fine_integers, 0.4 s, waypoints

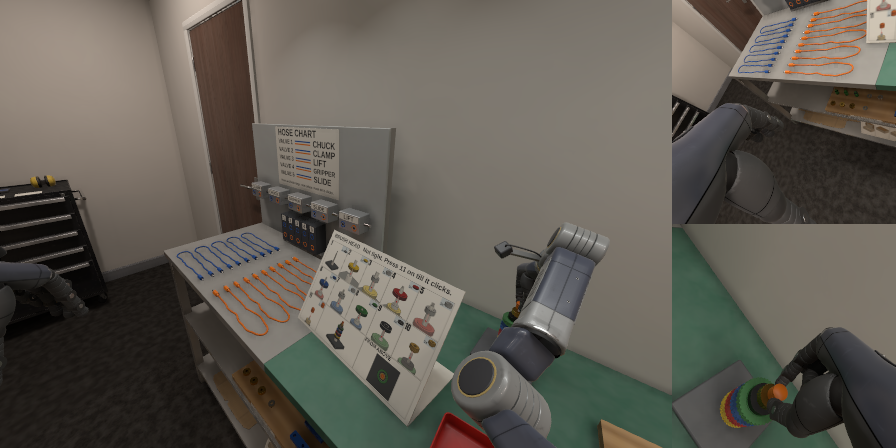R 627 -504 176, 0 0 -100, 90 -44 0, 5, tips 15 32 124, 16 58 125, 7 45 63, -10 43 56, -22 42 51. L 429 341 332, 0 0 -100, -100 0 0, 96, tips 15 12 123, 21 -106 124, 4 -106 125, -13 -107 122, -28 -104 102. Base. Camera 127 -8 595, 93 -9 -37, -9 -100 0
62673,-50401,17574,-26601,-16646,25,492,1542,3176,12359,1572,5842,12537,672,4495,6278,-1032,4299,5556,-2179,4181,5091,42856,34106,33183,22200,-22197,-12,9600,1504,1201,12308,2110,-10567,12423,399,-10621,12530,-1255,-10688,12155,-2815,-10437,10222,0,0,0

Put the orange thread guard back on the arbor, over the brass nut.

62678,-50437,17105,-26637,-16648,2,0,1674,4141,12153,1728,4762,12171,668,4493,6263,-1056,4335,5530,-2095,4137,5101,42858,34120,33176,22197,-22194,-26,9600,1504,1201,12308,2110,-10567,12423,399,-10621,12530,-1255,-10688,12155,-2815,-10437,10222,-2,-1,0
